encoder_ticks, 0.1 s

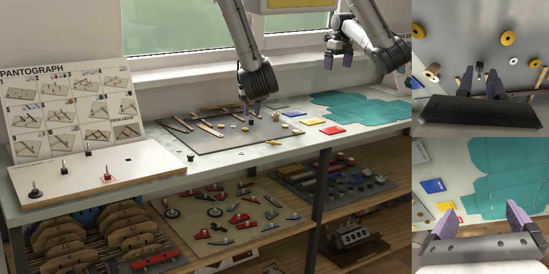R joints -36 17 35 133 34 -106 -12, 165 -447 189, 0 0 -100, 0 -100 0, 94. L joints -30 -7 -38 111 -23 -90 10, 146 -12 62, -1 0 -100, 36 93 -1, 29. Torso joints 500. Base. Camera -1130 929 600, 80 -47 -38, -50 -87 2
1644,2245,2447,3557,2431,838,1909,94,1705,1967,1620,3307,1791,1028,2164,29,500,0,0,2048

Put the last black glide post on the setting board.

1644,2245,2446,3558,2431,838,1909,94,1710,1973,1623,3273,1797,1065,2169,29,500,0,0,2048
